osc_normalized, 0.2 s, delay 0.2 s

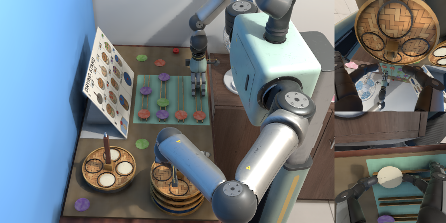R 138 -483 19, -5 1 -100, 17 99 0, 51, tips 0 -36 133, 23 90 139, 0 33 135, -23 93 137. L 345 103 186, -26 -45 -86, 95 -26 -15, 49, tips 0 35 130, 23 -103 129, 0 -32 132, -23 -103 129. Camera 559 983 1332, -13 -69 -71, -99 16 2

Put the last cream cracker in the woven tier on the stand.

[0.082, 0.061, 0.107, 0.000, 0.000, 0.000, 0.43, 0.000, 0.000, 0.000, 0.000, 0.006, -0.009, 0.000, 0.000, 0.000, 0.000, 0.000, 0.000, 0.000, 0.000, 0.000, 0.000, 0.000, 0.000, 0.21, 0.000, 0.000, 0.000, 0.000, 0.000, 0.000, 0.000, 0.000, 0.000, 0.000, 0.000, 0.000]
